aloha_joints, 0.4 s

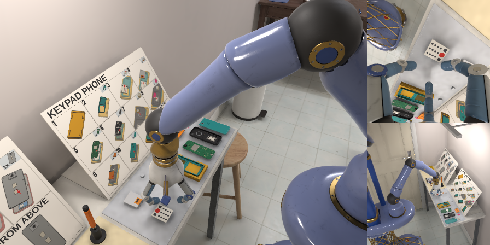R joints -32 40 -14 101 13 41 10, 504 169 849, 0 0 -100, 100 1 0, 54, tips 0 -35 137, 30 18 137, -30 18 137. Torso joints 524. Base. Camera 264 512 1467, 37 -66 -65, -88 -48 -1
[-0.552, 0.691, -0.248, 1.764, 0.235, 0.718, 0.169, 0.38, 0.000, -0.035, 0.137, 0.030, 0.018, 0.137, -0.030, 0.018, 0.137, 0.524, 0.000, 0.000, 0.000]

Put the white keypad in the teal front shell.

[-0.589, 0.764, -0.220, 1.712, 0.252, 0.691, 0.214, 0.39, 0.000, -0.036, 0.137, 0.031, 0.018, 0.137, -0.031, 0.018, 0.137, 0.524, 0.000, 0.000, 0.000]
